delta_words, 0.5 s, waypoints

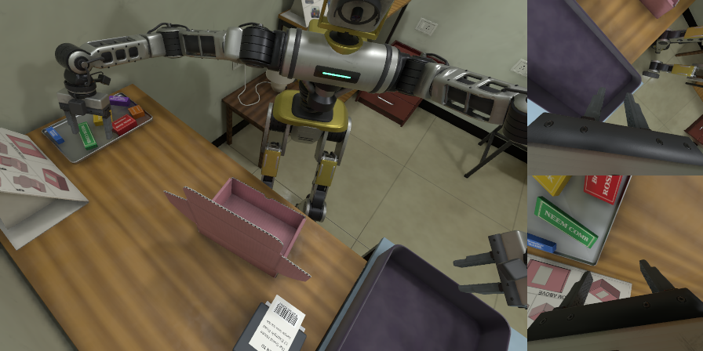R -444 613 549, -9 96 -27, 100 8 -6, 84. L 438 475 128, -20 97 13, 12 -11 99, 35. Base. Camera 1500, 9 82 57, 99 -11 0

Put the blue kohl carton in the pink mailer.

R left 159 down 22 away 54 tipnear 7 cw 35 tipleft 4 B500500500
